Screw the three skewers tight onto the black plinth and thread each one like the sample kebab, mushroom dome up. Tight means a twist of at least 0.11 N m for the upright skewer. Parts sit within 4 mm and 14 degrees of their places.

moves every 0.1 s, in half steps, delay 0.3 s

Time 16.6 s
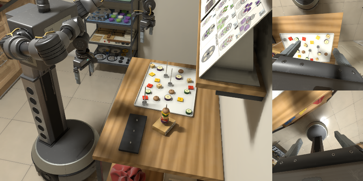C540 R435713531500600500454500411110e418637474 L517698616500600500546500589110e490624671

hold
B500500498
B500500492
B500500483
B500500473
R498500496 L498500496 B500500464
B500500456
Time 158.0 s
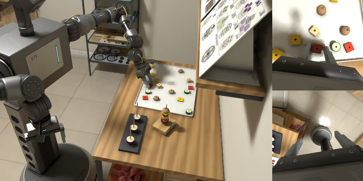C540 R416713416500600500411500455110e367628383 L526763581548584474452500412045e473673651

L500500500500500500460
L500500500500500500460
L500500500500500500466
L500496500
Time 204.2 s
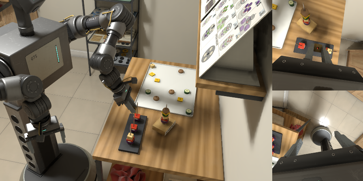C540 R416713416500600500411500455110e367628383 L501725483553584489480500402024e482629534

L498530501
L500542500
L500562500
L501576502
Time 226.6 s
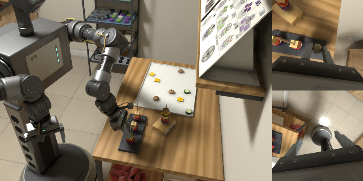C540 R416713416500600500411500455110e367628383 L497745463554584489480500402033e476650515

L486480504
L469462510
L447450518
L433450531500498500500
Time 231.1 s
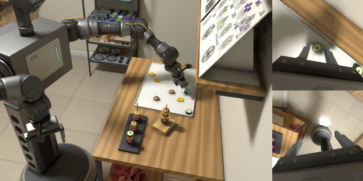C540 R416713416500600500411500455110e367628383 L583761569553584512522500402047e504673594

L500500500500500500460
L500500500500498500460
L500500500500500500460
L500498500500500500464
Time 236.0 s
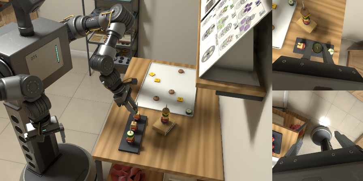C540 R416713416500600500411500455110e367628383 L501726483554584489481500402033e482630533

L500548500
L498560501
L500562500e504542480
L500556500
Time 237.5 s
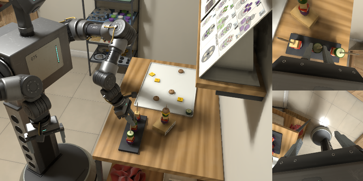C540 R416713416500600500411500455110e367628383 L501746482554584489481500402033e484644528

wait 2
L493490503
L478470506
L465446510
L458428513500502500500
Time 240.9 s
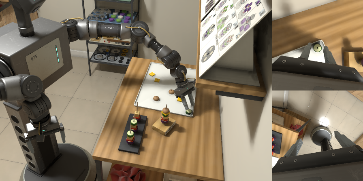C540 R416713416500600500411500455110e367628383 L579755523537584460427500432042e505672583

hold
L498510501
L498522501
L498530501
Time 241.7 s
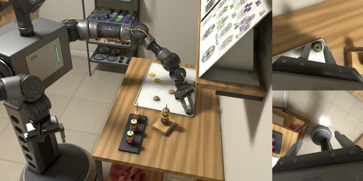C540 R416713416500600500411500455110e367628383 L579760523537584460427500432042e504674582

hold
hold
L500500500500500500460
L500500500500500500460
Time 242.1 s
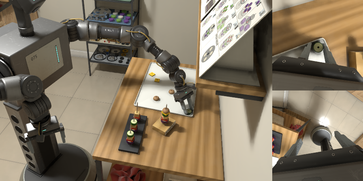C540 R416713416500600500411500455110e367628383 L579763523537584460427500432042e504677581

L500500500500500500460
L500500500500500500465
hold
hold
L498488501
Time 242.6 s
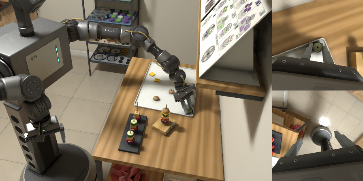C540 R416713416500600500411500455110e367628383 L579763523537584460427500432032e504677581

L496464500
L480442496500508500500
L448430489500520500500
L419432482500530500500
L398440479500538500500
L388450477501542502500e489444552
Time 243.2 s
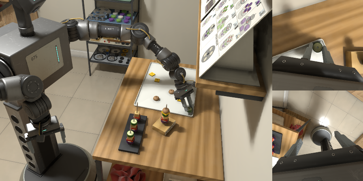C540 R416713416500600500411500455110e367628383 L578757523537584459426500433032e504673584

L388454477501542502500e488448541
L387454475501542502500
L385454476499542503500
L383454477499544503500e488476532
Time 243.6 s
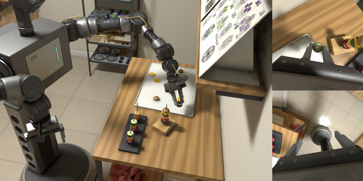C540 R416713416500600500411500455110e367628383 L560745519527584452412501452032e503661595

L383454477501544502500e490482527
L386454478501542502500e492478515
L389454479501542502500e492470506
L396458480501540502500e492468506
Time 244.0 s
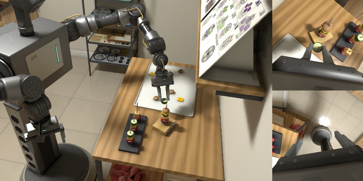C540 R416713416500600500411500455110e367628383 L538736514512584447402500478032e500653602

L411462484500534500500e494474501
L431472488500526500500e496480500
L453482493501518502500e497486499
L471492496501510502500e498492496
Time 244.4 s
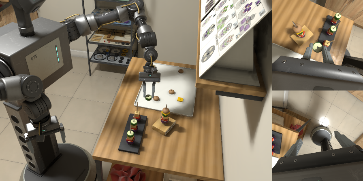C540 R416713416500600500411500455110e367628383 L516727511497584446400500506031e499648605

L488500497
hold
L500504500
L500504500
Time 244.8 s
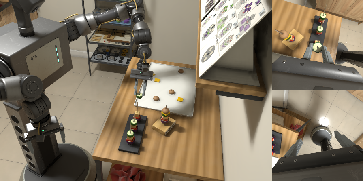C540 R416713416500600500411500455110e367628383 L506723509490584447402500519032e498645604

hold
hold
hold
L498500490
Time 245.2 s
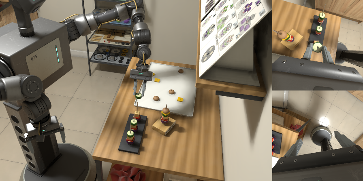C540 R416713416500600500411500455110e367628383 L505724509490584447402500519032e498646604

L497500479
L496502473
L495502471
L495504476
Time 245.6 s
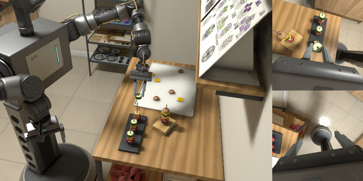C540 R416713416500600500411500455110e367628383 L505724508490584447402500519032e498646604

L497506484
L498508492
L499508498
L500512500
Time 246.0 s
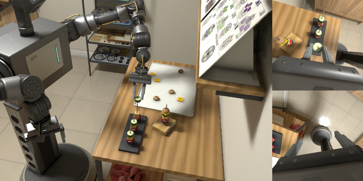C540 R416713416500600500411500455110e367628383 L504725502490584447402500519032e500646598

L500516500
L500526500
L500534500
L500548500
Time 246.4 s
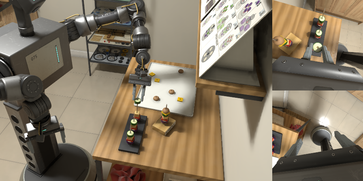C540 R416713416500600500411500455110e367628383 L504727502490584447402500519032e500647597

L500558500
L498562501e508534490
L500556500e507532492
L500542500e505520491
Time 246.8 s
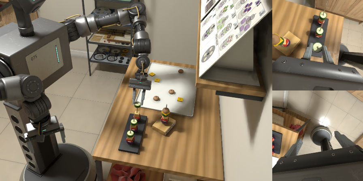C540 R416713416500600500411500455110e367628383 L504735502490584447402500519032e501651596

L500528500e503514497
L498512501
hold
hold
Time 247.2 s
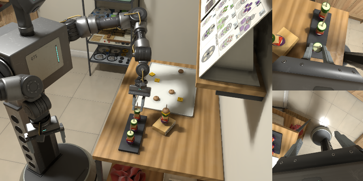C540 R416713416500600500411500455110e367628383 L504745502490584447402500519032e503657594

hold
L500500500500502500514
hold
hold
L500500500
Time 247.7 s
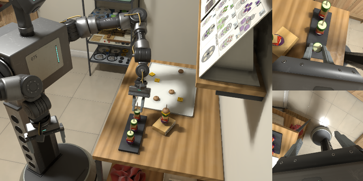C540 R416713416500600500411500455110e367628383 L504745502490584447402500519032e503658594

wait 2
L502490508
L503474521
L511456537500496500500
L518450553500492500500
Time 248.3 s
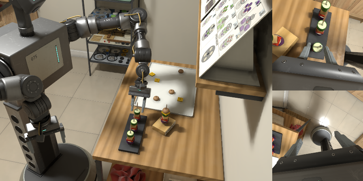C540 R416713416500600500411500455110e367628383 L504746502489584447402500520046e503658594

L539460561500480500500
L562486557498464501500
L582508552500450500500
L592520552500440500500
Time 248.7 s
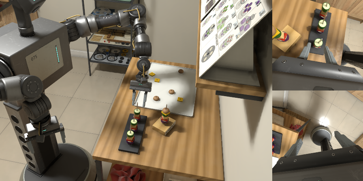C540 R416713416500600500411500455110e367628383 L506739508491584447402500517046e501654601

L594520551500438500500e493510523
L595522553500438500500
L594518555500438500500
L593520558502438499500
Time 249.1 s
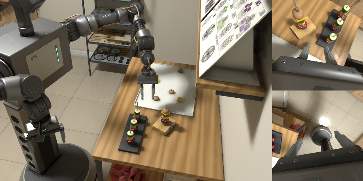C540 R416713416500600500411500455110e367628383 L521738519507584446401500488046e498656612

L594520555502438499500
L594520555501438497500
L593522558500436500500
L591520559499436498500
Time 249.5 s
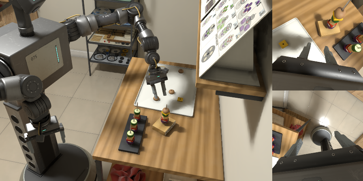C540 R416713416500600500411500455110e367628383 L539742530528584453415499448046e497658614

L586524557502440499500e514510463
L582528552502444499500
L563534541502456499500
L538540524502472499500
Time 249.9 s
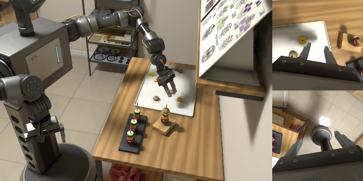C540 R416713416500600500411500455110e367628383 L558746541545584469444499417046e499662612

L516532510
hold
L500502500499500498500
hold
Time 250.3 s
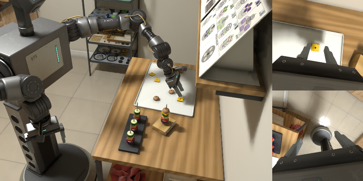C540 R416713416500600500411500455110e367628383 L570753549552584485472500404046e501665604

hold
L499522503500498500500
L499542503
L499548503
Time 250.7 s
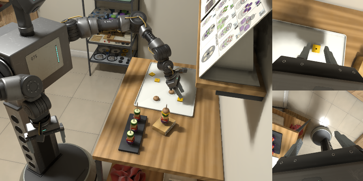C540 R416713416500600500411500455110e367628383 L571755550553584485473500404046e502667604

L500534500
L500520500
hold
hold
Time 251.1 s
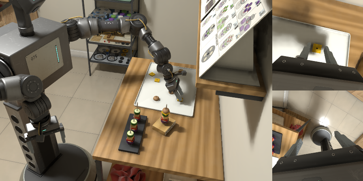C540 R416713416500600500411500455110e367628383 L571761550553584486474500403046e502670603

L498498501500500500460
L500498500500500500460
L500500500500500500460
L500500500500500500460
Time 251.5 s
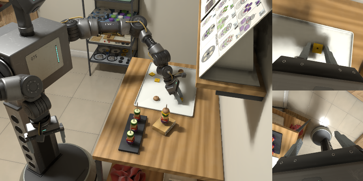C540 R416713416500600500411500455110e367628383 L571763550553584486474500404046e502672602

L498500501500500500490
L500500500500500500490
L500496500500500500490
L499476498
L495452494
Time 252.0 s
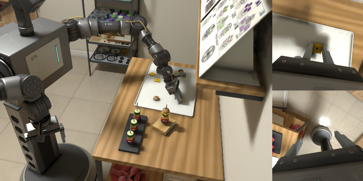C540 R416713416500600500411500455110e367628383 L571763550553584486474500404031e502672602

L477430475
L457420456e499446494
L440424437500498500500e502444477
L433432427
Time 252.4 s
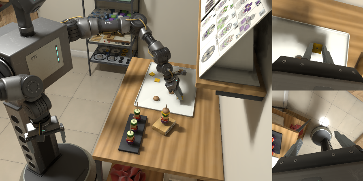C540 R416713416500600500411500455110e367628383 L570758549553584486474500404031e502670603

L431440422501498502500
L431440422
L429440423501498502500
L429438423
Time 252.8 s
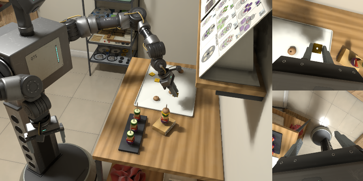C540 R416713416500600500411500455110e367628383 L559743537553583486474500403031e502660600

L429438423e496448425
L428440421502498499500e492446416
L424450418e486448409
L424462416500496500500e478442400
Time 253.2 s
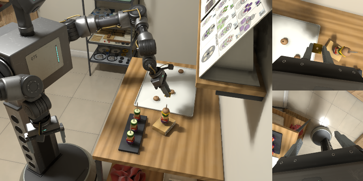C540 R416713416500600500411500455110e367628383 L545731522553584486475500403031e502652590

L419480412e472450387
L420494414e464452384
L418504414501498502500e462470385
L419502412e457478388
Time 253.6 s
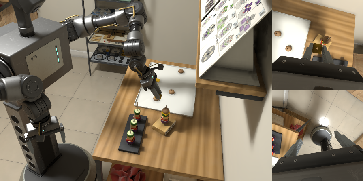C540 R416713416500600500411500455110e367628383 L531722506554583487477500403031e500641573

L419502412e445478387
L419502412500498500500e440482389
L418502414e439492396
L419504416e435496402
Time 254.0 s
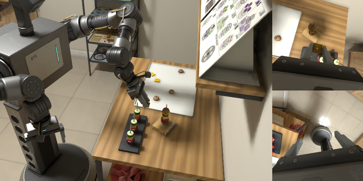C540 R416713416500600500411500455110e367628383 L514722489553584488479500402031e492634550

L431504426e433490417
L443502438500500500500e440492433
L461500459
L474500472
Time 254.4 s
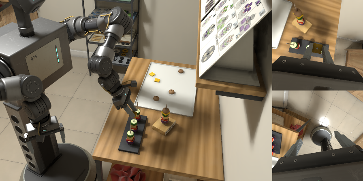C540 R416713416500600500411500455110e367628383 L499723472553584489480500402031e480632530

L490502487
L497506497
L501506502500498500500
L500506500
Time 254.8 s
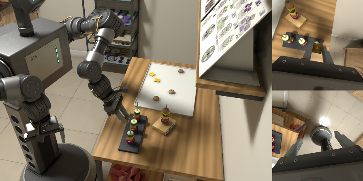C540 R416713416500600500411500455110e367628383 L491723464553584489480500402031e471631519

hold
L500500500
hold
hold
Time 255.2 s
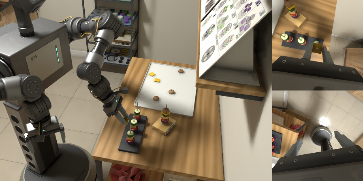C540 R416713416500600500411500455110e367628383 L491724464553584490481500402031e470632518

hold
L511500499
L521502497
L527502496
L526504494
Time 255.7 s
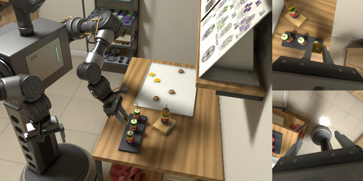C540 R416713416500600500411500455110e367628383 L491724464553584490481500402031e470632518

L522504496
L516506497
L508506498
L504508498
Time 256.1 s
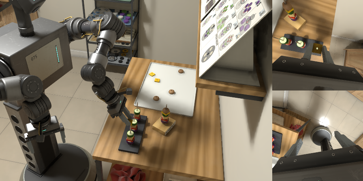C540 R416713416500600500411500455110e367628383 L496725463553584490481500402031e472633519

L500512500
L500518500
L500528500
L500538500
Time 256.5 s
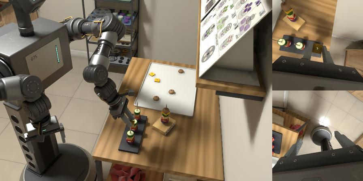C540 R416713416500600500411500455110e367628383 L498726463553584490481500402031e473635519

L500550500
L500556500
L501552502e515548495
L501540502e517546499
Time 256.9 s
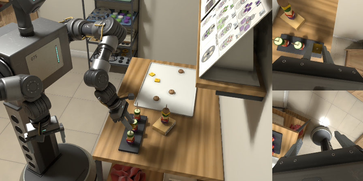C540 R416713416500600500411500455110e367628383 L498733463553584490481500402031e474639518

L501524502e512528501
hold
hold
hold
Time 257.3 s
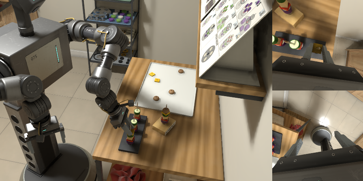C540 R416713416500600500411500455110e367628383 L498742463553584490481500402031e476647516

hold
L498500501500500500515
L498500501500500500513
hold
hold
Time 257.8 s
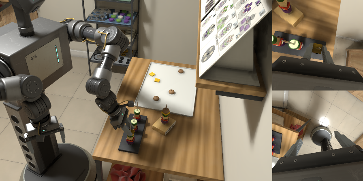C540 R416713416500600500411500455110e367628383 L498742463554584490481500402031e476648516

hold
hold
L495490503
L480470505
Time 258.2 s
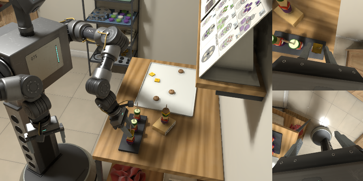C540 R416713416500600500411500455110e367628383 L498742463554584490481500402044e476648516

L464454512
L452448520
L461462545e500458520
L482484575e506450532
L503506602e524458551
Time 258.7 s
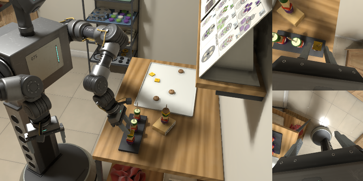C540 R416713416500600500411500455110e367628383 L494738464554584489480500402044e475644517

L513514618501502502500e538474562
L512516620e547488568
L513514622e545492569
L515514619
